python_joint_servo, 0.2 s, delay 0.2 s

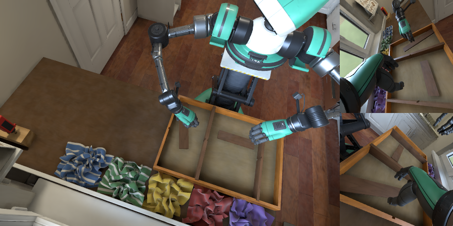R joints 71 69 -71 101 113 -66 -68, 459 -234 819, 0 0 -100, 0 100 0, 65, tips 15 7 125, 23 87 126, 6 87 125, -10 40 66, -21 39 60. L joints 94 51 -72 107 100 -67 -15, 495 81 983, 0 0 -100, -34 94 0, 49, tips 15 -15 124, 21 -79 125, 4 -79 125, -12 -80 122, -28 -82 109. Torso joints 200. Base. Camera 943 -235 1764, -47 -8 -88, -30 95 7
right.servo_j([1.238, 1.200, -1.242, 1.766, 1.964, -1.154, -1.185])
right.gripper.move(0.065)
right.move_thumb(0.015, 0.007, 0.125)
right.move_index(0.023, 0.087, 0.126)
right.move_middle(0.006, 0.087, 0.125)
right.move_ring(-0.010, 0.040, 0.066)
right.move_little(-0.021, 0.039, 0.060)
left.servo_j([1.647, 0.890, -1.265, 1.866, 1.737, -1.178, -0.267])
left.gripper.move(0.049)
left.move_thumb(0.015, -0.015, 0.124)
left.move_index(0.021, -0.079, 0.125)
left.move_middle(0.004, -0.079, 0.125)
left.move_ring(-0.012, -0.080, 0.122)
left.move_little(-0.028, -0.082, 0.109)
torso.move(0.200)
base.move(0.000, 0.000, 0.000)

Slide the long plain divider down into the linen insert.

right.servo_j([1.232, 1.115, -1.239, 1.662, 1.984, -1.312, -1.426])
right.gripper.move(0.066)
right.move_thumb(0.015, 0.006, 0.125)
right.move_middle(0.006, 0.087, 0.126)
left.move_thumb(0.015, -0.014, 0.124)
left.move_middle(0.004, -0.080, 0.125)
left.move_little(-0.028, -0.083, 0.109)
